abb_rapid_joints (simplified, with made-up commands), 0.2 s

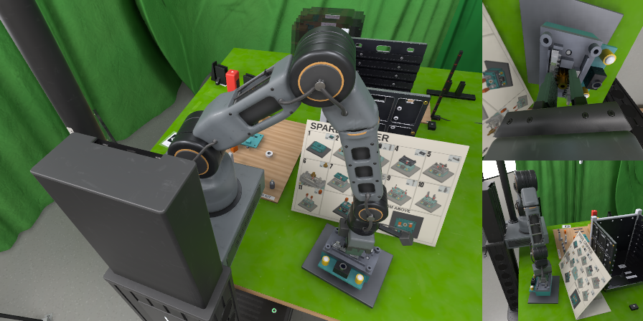R joints 83 43 120 0 17 -2, 105 -371 101, 0 0 -100, -99 -16 0, 23. Torso joints 592. Base. Camera -363 -300 851, 63 31 -71, 37 -93 -7
MoveAbsJ [83.0,43.1,119.6,-0.2,17.4,-1.8], v10, fine, tool0;
g_MoveTo 22.8;
Set_torso [592.0];
Set_base [0.0,0.0,0.0];

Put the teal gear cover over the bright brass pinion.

MoveAbsJ [83.0,42.0,120.0,-0.3,18.1,-1.8], v40, fine, tool0;
g_MoveTo 27.8;
